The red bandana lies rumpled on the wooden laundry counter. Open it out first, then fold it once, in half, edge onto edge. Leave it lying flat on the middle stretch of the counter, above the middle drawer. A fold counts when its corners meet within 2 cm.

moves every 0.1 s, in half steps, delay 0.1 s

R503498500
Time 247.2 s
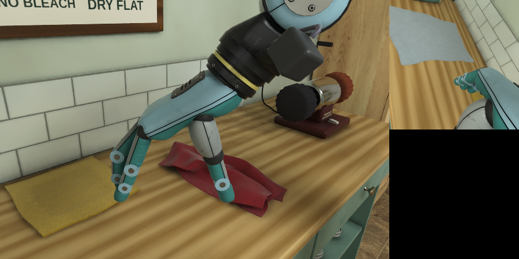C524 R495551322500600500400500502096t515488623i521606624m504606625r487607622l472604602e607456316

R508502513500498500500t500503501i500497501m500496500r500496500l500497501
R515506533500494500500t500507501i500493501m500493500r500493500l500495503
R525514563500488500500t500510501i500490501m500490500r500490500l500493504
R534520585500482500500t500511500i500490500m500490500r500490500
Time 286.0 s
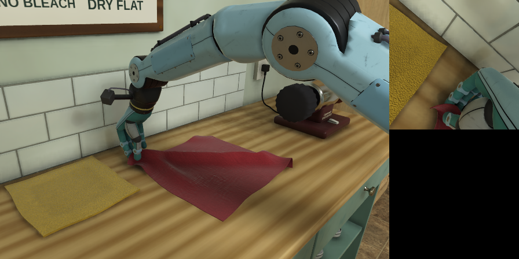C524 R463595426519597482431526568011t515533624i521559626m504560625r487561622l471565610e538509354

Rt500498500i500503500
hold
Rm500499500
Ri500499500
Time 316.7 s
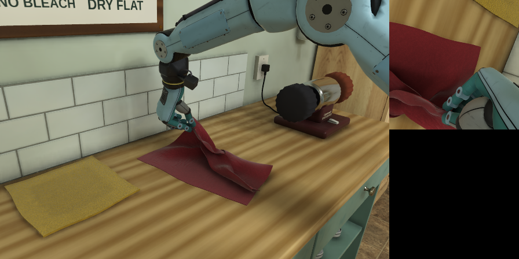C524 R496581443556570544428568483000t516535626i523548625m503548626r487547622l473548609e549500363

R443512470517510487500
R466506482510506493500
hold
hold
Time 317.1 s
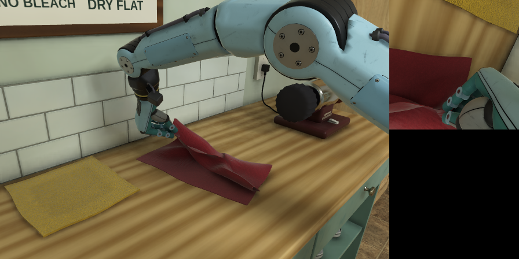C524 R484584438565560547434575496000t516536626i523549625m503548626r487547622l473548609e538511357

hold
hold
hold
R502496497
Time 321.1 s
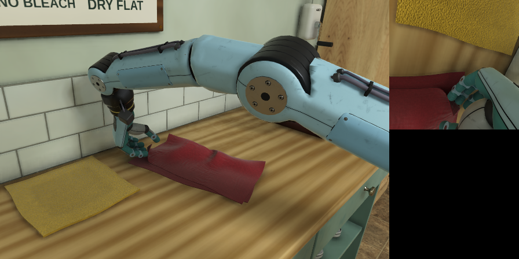C524 R472591433565559547434575497036t515521624i521572625m504573626r487570622l472574609e531526358

Rr500503500
hold
hold
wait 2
R482494487502500504500
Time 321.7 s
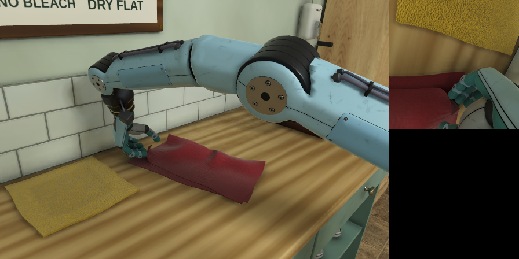C524 R472591433565559547434575497038t515520624i521573626m504573626r487574622l472576609e531526358

R463488475503500510500
R451474466501498516500
R455456467497496520500
R474424471488492523500
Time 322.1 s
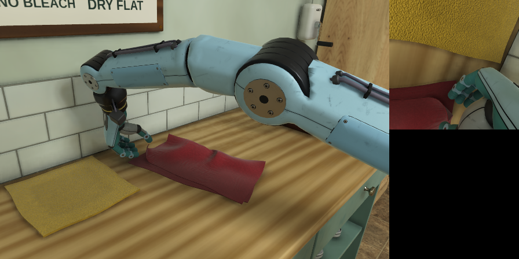C524 R465589430562563548430571497038t515520624i521573626m504573626r487574622l472576609e530526357

R498398476480490527500
R523396479475492531500
R539412477473494533500
R555432473473498533500
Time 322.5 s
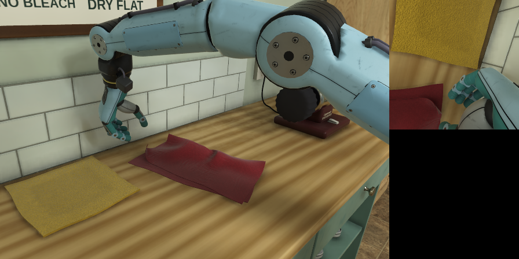C524 R464575426548577543420558486038t515521624i521573626m504573626r487574622l472576609e537513357

R564440470472500534500
R571442468471502536500
R572444466469502535500
R574446467471502533500e604416500
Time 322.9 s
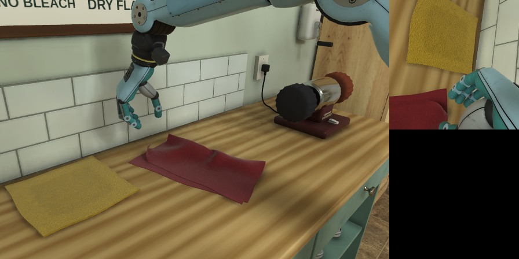C524 R474565420531591529410538478038t515521624i521573626m504573626r487574622l472576609e553492357

R571448468471502533500
R566452472475502531500
R555460476478502526500
R535474483
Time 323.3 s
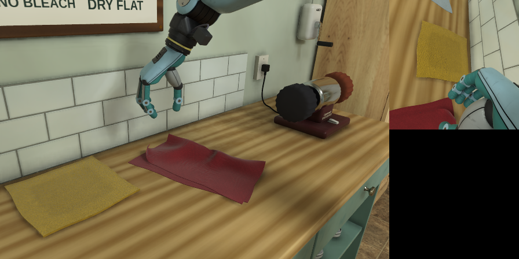C524 R485557415513598513405516474038t515521624i521573626m504573626r487574622l472576609e571479357

R516486492492502507500
R505496496
hold
hold
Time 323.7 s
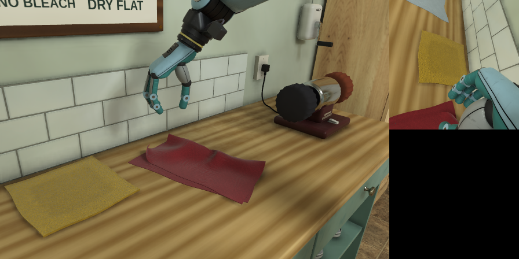C524 R488555413509599508404510474038t515521624i521573626m504573626r487574622l472576609e577476357

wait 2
R492512511499500502500t500502500i500498500m500499500r500498500l500498500
R483530527498500503500t500507499i500496499m500498499
R468552546495502506500t500502500i500499500m500499500
R462566559494502508500i499500500m500498500
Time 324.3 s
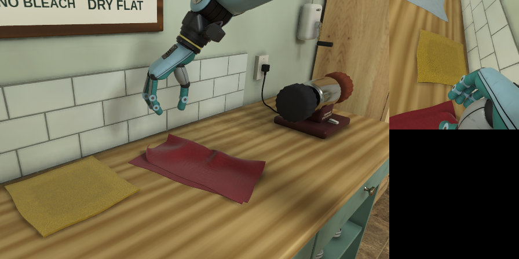C524 R486557415508599508404510474034t515523624i521571625m504573625r487572622l472574609e575478360

R453576567494502508500
R451582570494502508500
R451584570493502510500
R456586567493502510500i501500500
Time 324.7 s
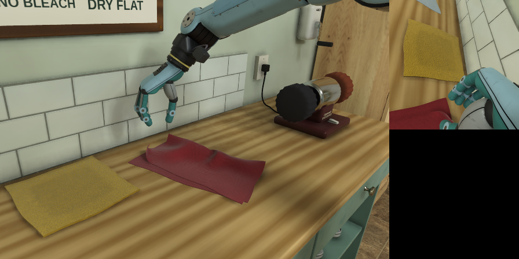C524 R478570426504600504403505475033t515523624i520571625m504571625r487572622l472574609e568490371

R467592548
R480596530
R492582511
R498562503
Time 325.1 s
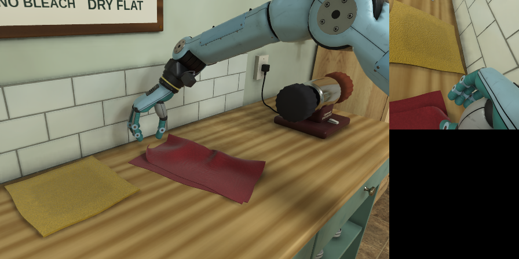C524 R472586435500600500403500476033t515523624i521571625m504571625r487572622l472574609e562506382

R501534498
hold
hold
R501498498
